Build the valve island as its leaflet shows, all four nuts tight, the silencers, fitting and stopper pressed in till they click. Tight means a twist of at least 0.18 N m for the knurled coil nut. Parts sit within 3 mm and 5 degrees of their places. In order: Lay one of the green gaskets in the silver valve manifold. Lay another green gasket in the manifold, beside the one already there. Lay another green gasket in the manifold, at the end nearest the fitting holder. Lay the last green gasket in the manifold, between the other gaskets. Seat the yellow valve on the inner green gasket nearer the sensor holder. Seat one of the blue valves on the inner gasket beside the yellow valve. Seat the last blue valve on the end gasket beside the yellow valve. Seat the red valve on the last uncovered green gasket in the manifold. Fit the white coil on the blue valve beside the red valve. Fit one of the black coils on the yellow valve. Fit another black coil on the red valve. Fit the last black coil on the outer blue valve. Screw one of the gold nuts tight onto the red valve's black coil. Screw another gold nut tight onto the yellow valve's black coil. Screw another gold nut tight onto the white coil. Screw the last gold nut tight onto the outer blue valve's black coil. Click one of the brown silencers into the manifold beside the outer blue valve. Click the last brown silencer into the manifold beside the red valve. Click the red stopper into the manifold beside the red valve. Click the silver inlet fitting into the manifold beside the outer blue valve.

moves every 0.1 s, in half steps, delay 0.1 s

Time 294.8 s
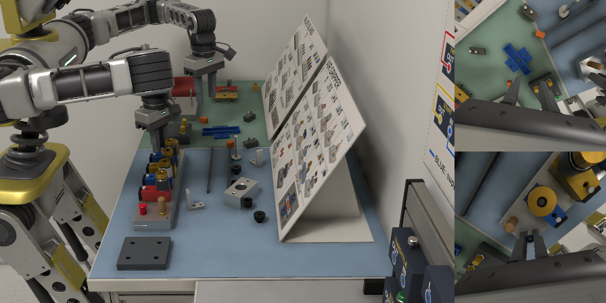C527 R449661565500600500440500420014e458583498 L479640605500600501430500429037e441590666

hold
R500496500
hold
hold
R500496500500500500514
R500496500500500500512
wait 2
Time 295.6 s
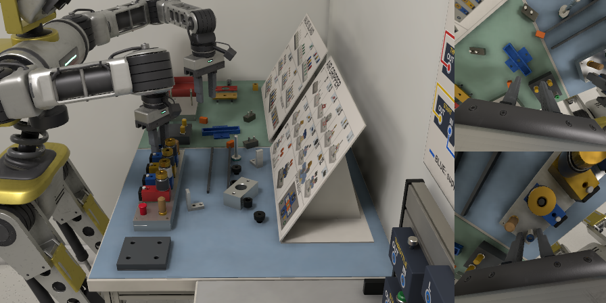C527 R449660565500600500440500420026e458582497 L479640605500600501430500429037e441590666

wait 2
R500494500
R500482500
R500460500
R500432500
R503418495
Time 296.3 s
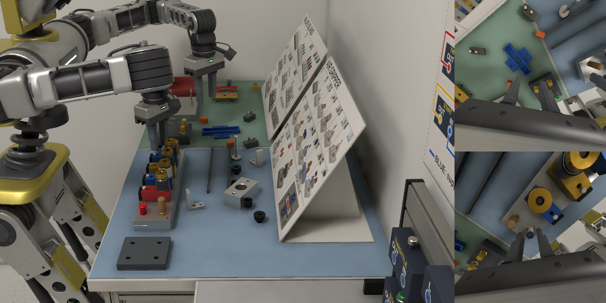C527 R449655565500600500440500420026e458580497 L479640605500600501430500429037e441590666

R505420485
R512438461
R523464427
R531484401
R537494387
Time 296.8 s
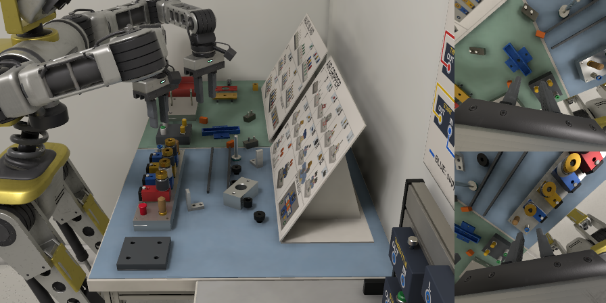C527 R452637556500600500440500420026e455571485 L479640605500600500430500429037e441590666

R537500381500500500533
R539502379
R539500379
R537500381
R533500397e444508432
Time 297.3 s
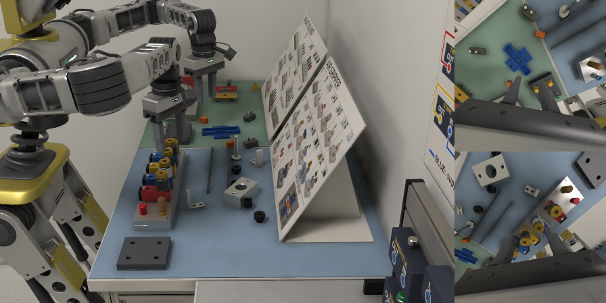C527 R463637523500600501440501420059e442575454 L479640605500600500430500429037e441590666

R527500416
R518500443
R510500469
R506500489
hold
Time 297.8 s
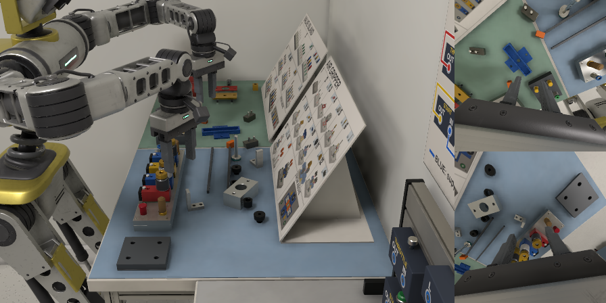C527 R469637503500600501440500420059e431577442 L479640605500600500430500429037e441590666

hold
hold
hold
hold
hold
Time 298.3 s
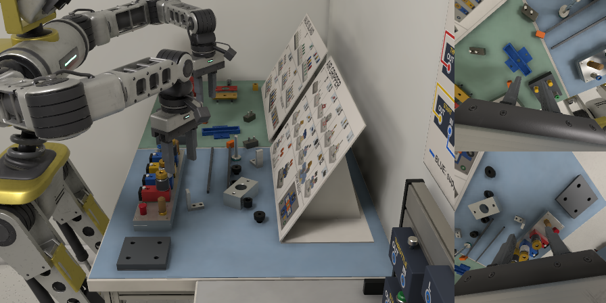C527 R469637503500600500440500420059e431577442 L479640605500600501430500429037e441590666

hold
hold
hold
hold
hold
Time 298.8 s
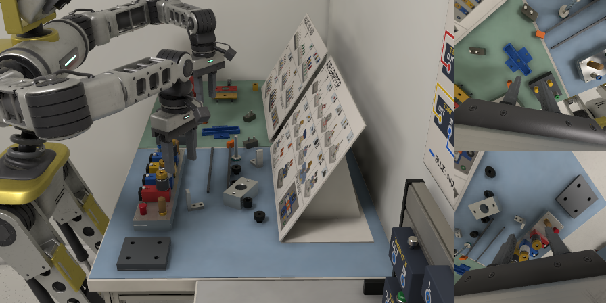C527 R469637503500600500440500420059e432577442 L479640605500600501430500429037e441590666

done
